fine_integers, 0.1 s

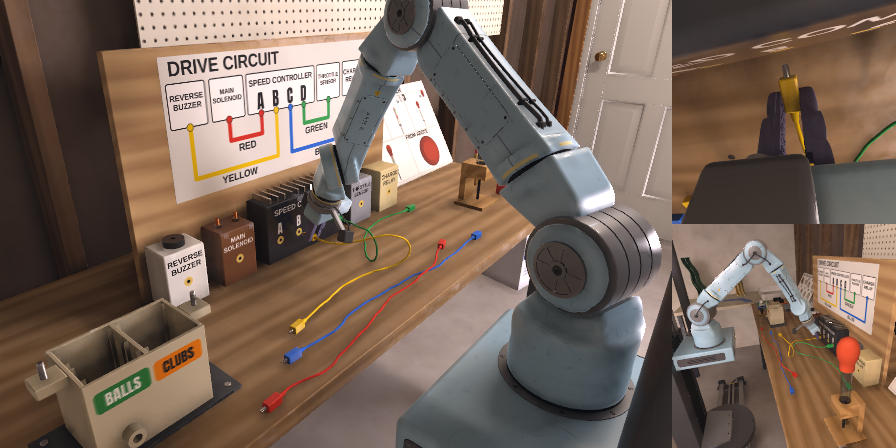R 629 -108 58, 42 0 -91, 0 -100 0, 13. Camera -63 600 523, 60 -69 -41, -75 -66 0
62876,-10825,5794,30665,-48,6777,1269

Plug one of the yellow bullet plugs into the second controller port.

63405,-10865,5766,30658,-27,6781,0
